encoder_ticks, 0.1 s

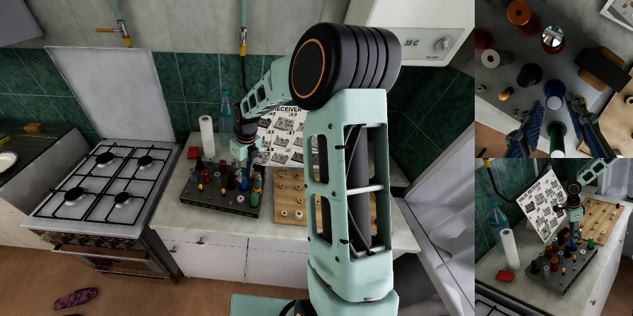R joints -10 33 11 100 -8 47 -18, 507 166 139, 0 1 -100, 68 -73 -1, 37. Torso joints 432. Base. Camera 2 143 713, 72 7 -69, 10 -100 0
1931,2426,2179,3186,1957,2587,1845,37,432,0,0,2048

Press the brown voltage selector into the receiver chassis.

1945,2370,2184,3172,1974,2654,1842,34,432,0,0,2048
